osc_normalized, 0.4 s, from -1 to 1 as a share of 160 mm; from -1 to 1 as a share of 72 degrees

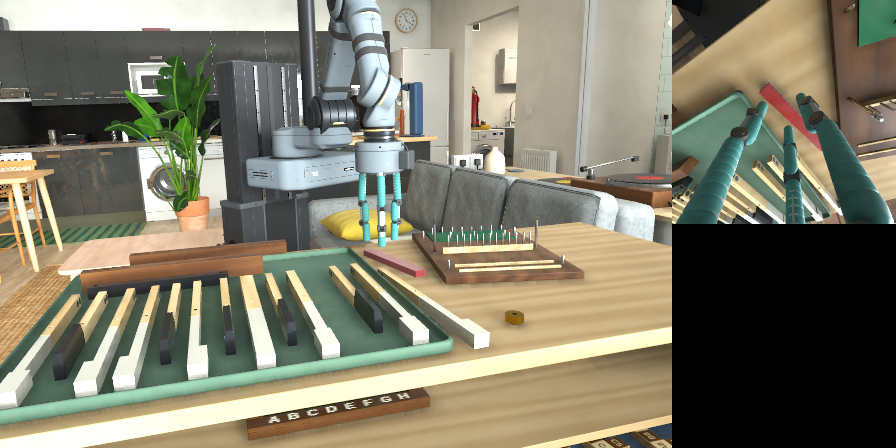R 469 -125 51, 0 0 -100, 29 96 0, 53. Base. Camera 1138 -908 303, -70 68 -21, 70 71 -4

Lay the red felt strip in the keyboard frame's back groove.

[0.045, -0.075, -0.176, 0.000, 0.000, 0.000, 0.18, 0.000, 0.000, 0.000]
